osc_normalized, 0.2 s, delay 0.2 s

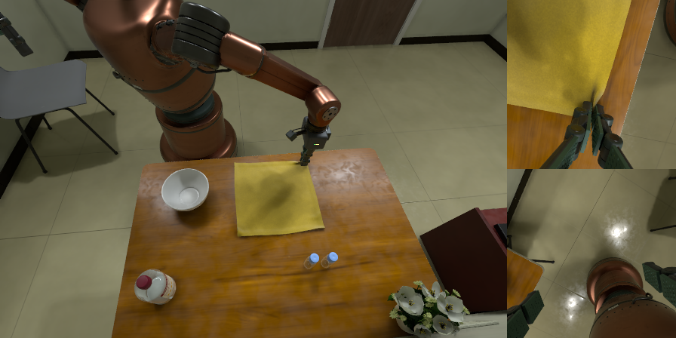R 504 80 391, 0 0 -100, 0 -100 0, 138. L 68 775 22, 0 0 -100, -74 -67 0, 3. Camera 586 941 739, -43 -33 -84, -63 77 1

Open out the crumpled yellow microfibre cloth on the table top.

[0.000, 0.000, 0.000, 0.000, 0.000, 0.000, -1.00, 0.084, 0.075, 0.161, 0.000, 0.000, 0.000, 1.00]
